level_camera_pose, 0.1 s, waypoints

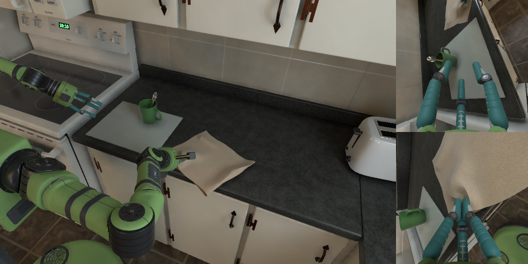R -61 743 690, 34 67 66, 61 37 -70, 4. L -392 617 834, 81 59 4, -25 40 -88, 47. Camera 774, 1 66 75, 100 -2 0
R485686422534567566561537430004 L402654458581559504475540412047

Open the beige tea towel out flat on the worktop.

R491674421539567563537552423004 L422659451581558504476541412047
